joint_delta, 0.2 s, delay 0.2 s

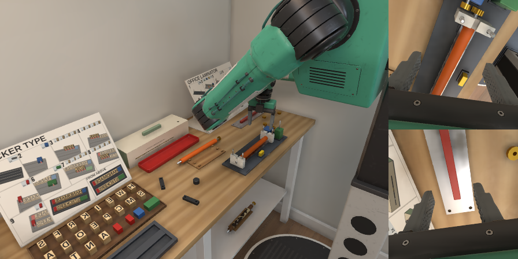R joints 20 34 -26 88 38 -93 111, 556 -346 92, 0 0 -100, -100 0 0, 54. L joints 45 -2 -88 90 44 -93 14, 367 -158 120, 0 0 -100, -97 -23 0, 86. Torso joints 852. Base. Camera -131 801 694, 60 -63 -49, -74 -67 -5

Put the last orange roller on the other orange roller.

R514424460525441460583508 L459629570584474484700500 B500500500
